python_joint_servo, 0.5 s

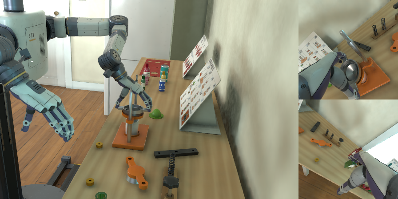R joints -12 59 50 123 71 -98 8, 383 -485 270, 0 0 -100, 100 0 0, 96, tips 15 -12 123, 21 106 124, 4 106 125, -13 107 122, -28 104 102. L joints 93 19 -106 107 50 -76 98, 534 -12 140, 1 -1 -100, -100 2 -1, 96, tips 15 19 119, 20 -117 118, 3 -117 121, -12 -108 121, -28 -104 102. Torso joints 685. Base. Camera 686 -1105 636, -7 92 -38, 99 10 7
right.servo_j([-0.210, 1.026, 0.874, 2.146, 1.247, -1.711, 0.134])
right.gripper.move(0.096)
right.move_thumb(0.015, -0.012, 0.123)
right.move_index(0.021, 0.106, 0.124)
right.move_middle(0.004, 0.106, 0.125)
right.move_ring(-0.013, 0.107, 0.122)
right.move_little(-0.028, 0.104, 0.102)
left.servo_j([1.631, 0.323, -1.855, 1.868, 0.866, -1.318, 1.705])
left.gripper.move(0.096)
left.move_thumb(0.015, 0.019, 0.119)
left.move_index(0.020, -0.117, 0.118)
left.move_middle(0.003, -0.117, 0.121)
left.move_ring(-0.012, -0.108, 0.121)
left.move_little(-0.028, -0.104, 0.102)
torso.move(0.685)
base.move(0.000, 0.000, 0.000)

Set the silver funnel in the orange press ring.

right.servo_j([-0.209, 1.028, 0.873, 2.143, 1.247, -1.709, 0.133])
left.servo_j([1.626, 0.319, -1.858, 1.860, 0.863, -1.315, 1.702])
left.move_thumb(0.015, 0.006, 0.122)
left.move_index(0.021, -0.104, 0.123)
left.move_middle(0.004, -0.108, 0.123)
left.move_little(-0.028, -0.106, 0.102)
